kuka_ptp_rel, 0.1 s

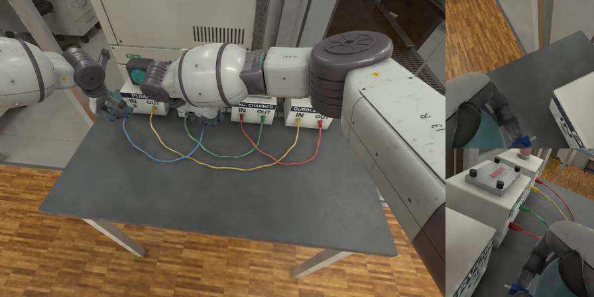R joints 100 -2 -107 74 -110 104 -7, 706 136 45, 20 5 -98, 0 -100 -5, 0, tips 25 43 133, 27 70 136, 9 56 79. L joints 109 65 -115 97 -105 63 -46, 703 436 45, 19 -49 -85, -1 -87 50, 0, tips 25 -42 133, 27 -68 136, 9 -56 78. Torso joints 515. Base. Head 7 53. Camera 164 9 628, 60 7 -80, 12 -99 0

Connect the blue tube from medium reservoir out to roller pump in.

R: PTP_REL {A1 -0.70, A2 0.04, A3 0.90, A4 -0.71, A5 -1.13, A6 0.41, A7 -0.77}
L: PTP_REL {A1 -0.22, A2 -0.64, A3 0.09, A4 -0.73, A5 0.18, A6 -0.14, A7 -0.08}
